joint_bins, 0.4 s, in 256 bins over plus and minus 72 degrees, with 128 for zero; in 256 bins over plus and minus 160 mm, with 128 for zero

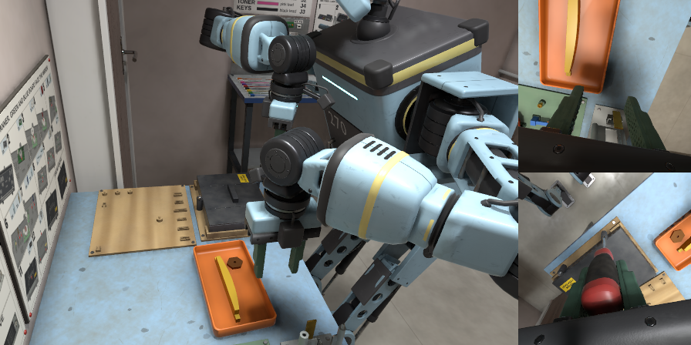R joints 126 3 -85 112 -77 91 -42, 309 59 1042, 1 0 -100, 47 88 0, 29. L joints 111 70 -87 126 -90 91 -36, 394 317 958, 0 0 -100, -100 2 0, 51. Torso joints 432. Base. Camera 599 758 1399, -30 -82 -48, -95 29 9

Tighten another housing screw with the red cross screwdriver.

134 129 122 128 134 120 217 0 128 128 128 128 128 128 128 117 129 128 128 128
